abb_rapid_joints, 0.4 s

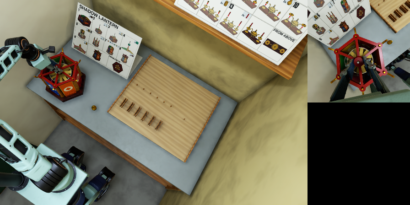R joints -84 36 -49 96 12 52 60, 442 350 211, 29 -12 -95, -40 -92 0, 33. Torso joints 378. Base. Camera 156 -275 1321, 34 9 -93, 53 -84 12
MoveAbsJ [-84.0,35.6,-48.6,95.5,11.8,51.9,60.2], vmax, fine, tool0;
g_MoveTo 32.9;
Set_torso [377.8];
Set_base [0.0,0.0,0.0];

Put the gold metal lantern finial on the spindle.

MoveAbsJ [-84.2,35.0,-48.9,95.1,11.3,52.8,60.2], vmax, fine, tool0;
g_MoveTo 44.9;
Set_base [0.0,-0.1,0.0];
